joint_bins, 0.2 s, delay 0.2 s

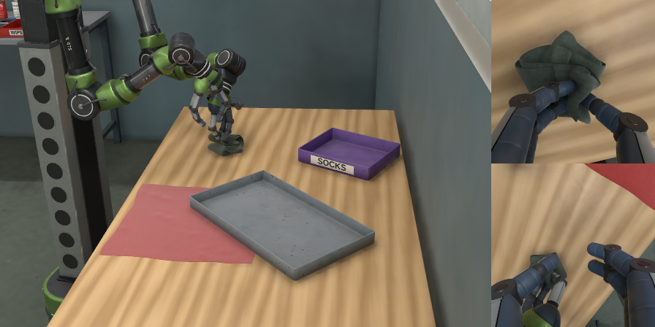R joints -6 -1 126 20 -89 154, 468 -140 163, 0 0 -100, -78 -63 0, 34, tips 0 -26 145, 12 25 146, -12 25 146. L joints -22 7 97 40 -98 103, 453 -8 55, 0 0 -100, -30 -95 0, 3, tips 0 14 145, 12 -6 147, -12 -7 147. Torso joints 658. Base. Camera 1128 -1854 877, -28 86 -43, 96 29 -3

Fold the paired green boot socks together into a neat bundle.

128 128 128 128 128 128 70 128 128 128 128 128 128 128 128 128 130 128 130 129 125 128 89 128 141 127 128 115 128 128 114 128 128 128 128 128
